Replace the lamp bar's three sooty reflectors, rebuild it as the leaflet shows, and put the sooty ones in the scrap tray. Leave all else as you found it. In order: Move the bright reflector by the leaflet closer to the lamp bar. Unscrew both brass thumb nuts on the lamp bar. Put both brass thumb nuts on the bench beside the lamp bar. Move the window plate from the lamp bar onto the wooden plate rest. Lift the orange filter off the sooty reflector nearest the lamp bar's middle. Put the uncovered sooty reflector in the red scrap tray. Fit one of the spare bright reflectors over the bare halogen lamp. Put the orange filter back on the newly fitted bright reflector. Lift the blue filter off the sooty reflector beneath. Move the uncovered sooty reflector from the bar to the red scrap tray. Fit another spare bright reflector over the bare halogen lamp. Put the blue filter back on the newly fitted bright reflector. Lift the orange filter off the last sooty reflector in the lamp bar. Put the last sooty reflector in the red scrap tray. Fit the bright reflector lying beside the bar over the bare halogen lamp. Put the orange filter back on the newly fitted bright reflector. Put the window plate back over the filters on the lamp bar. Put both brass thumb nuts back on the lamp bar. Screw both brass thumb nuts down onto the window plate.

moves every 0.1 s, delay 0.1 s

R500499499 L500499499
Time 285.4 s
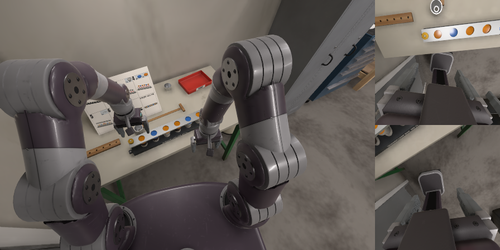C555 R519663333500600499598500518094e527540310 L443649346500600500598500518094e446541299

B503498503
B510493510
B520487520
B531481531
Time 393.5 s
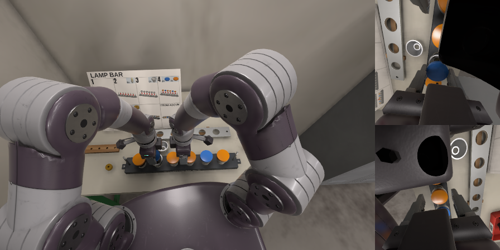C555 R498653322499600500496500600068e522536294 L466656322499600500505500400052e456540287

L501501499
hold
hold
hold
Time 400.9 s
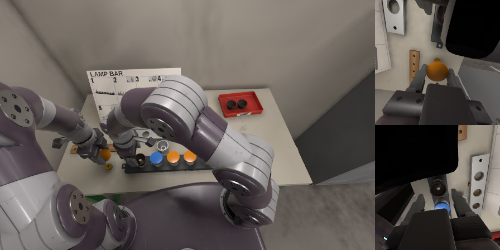C555 R449653320500600501496500600068e495549296 L416649320500600500504500400052e435537282

R503509501
R504520502
R504526502
R502526500
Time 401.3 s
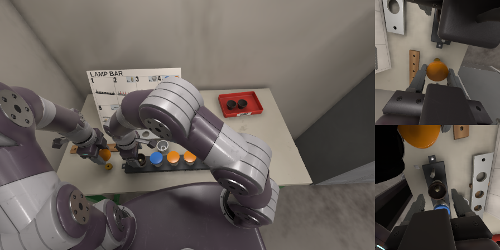C555 R450660321501600500496500600068e493552298 L416649320500600500504500400052e435537282

R501519499
R501512499
R502505499
hold
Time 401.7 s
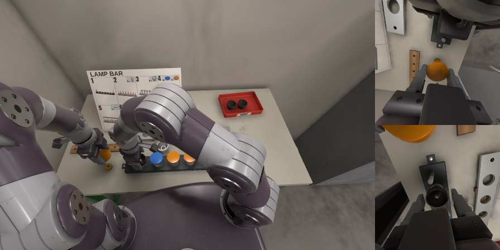C555 R450666321500600500496500600068e490556299 L416649320500600500504500400052e435537282

hold
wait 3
R501499498499500500460
R501499498499500500460
R501500499500500500460
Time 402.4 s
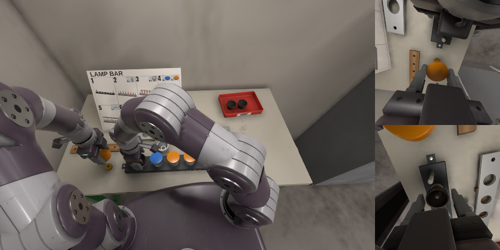C555 R450666321500600500496500600054e490556300 L416649320500600500504500400052e435537282

R501500499501500501490
R501497499500500501490
R501486499500500500490
R501473500
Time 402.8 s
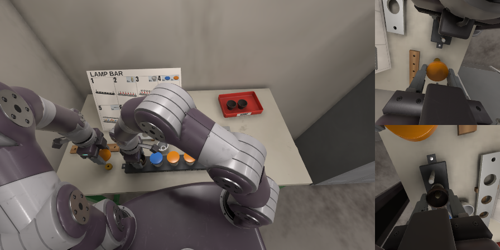C555 R450666321500600500496500600051e490556299 L416649320500600500504500400052e435537282

R502467500
R505469501
R516478508
R528488516
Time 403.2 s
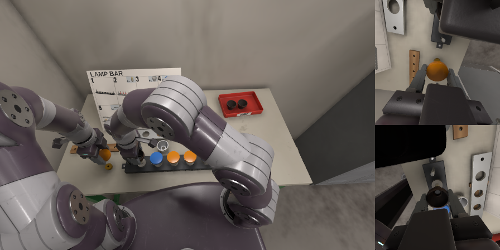C555 R451653321500600500496500600051e497548297 L416649320500600500504500400052e435537282

R539495523501499499500
R546499528502499499500
R549501529502499499500
R549502529502499498500
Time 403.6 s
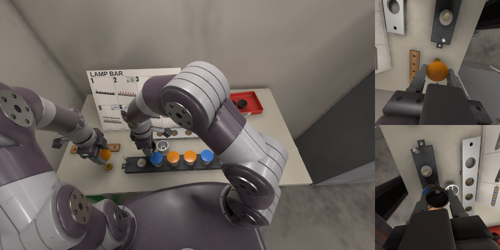C555 R467651331500600501495499600051e507544301 L416649320500600500504500400052e435537282

R549503530503500498500
R550504530
R550504529502499499500
R550503529502499498500
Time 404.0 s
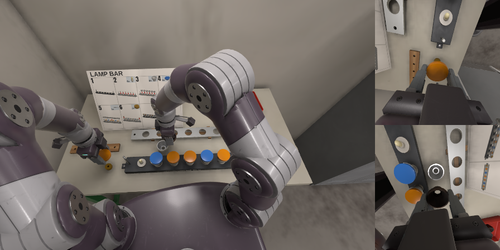C555 R487653344500600503494497600051e516543306 L416649320500600500504500400052e435537282

R550503530503499498500
R550503530
R549503529502499498500
R549503530503499498500
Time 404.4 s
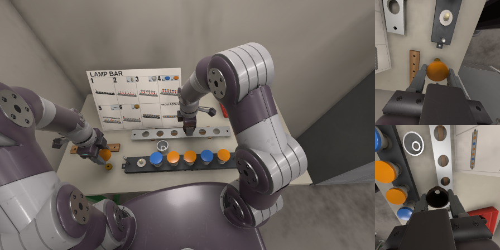C555 R507654356501600505492495600051e525544313 L416649320500600500504500400052e435537282

R549504530
R550503529502500498500
R550503529502500498500
R549503530503499498500
